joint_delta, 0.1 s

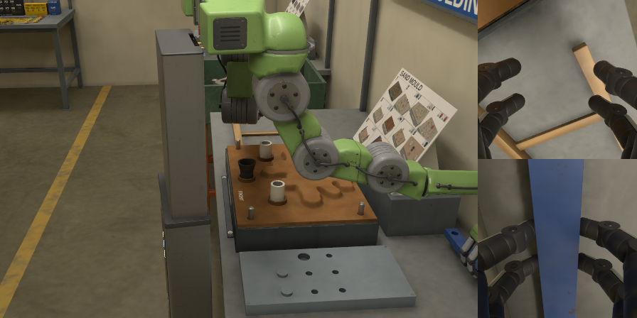R joints 7 29 35 23 147 105 -33, 628 -269 46, -1 0 -100, -99 12 1, 29, tips 19 -22 146, 18 23 146, -18 23 146, -18 -22 146. L joints 74 -15 81 48 63 -151 -48, 203 599 189, 0 0 -100, -80 59 0, 63, tips 18 39 146, 18 -40 146, -18 -39 146, -18 39 147. Torso joints 761. Base. Camera -207 -1215 891, 18 88 -43, 98 -20 0

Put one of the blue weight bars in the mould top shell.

R499478558507472557473485t500534481i500452470m500452470r500546470 L502501497502499502497501t500500500i500499500m500500500r500501500 B500500500
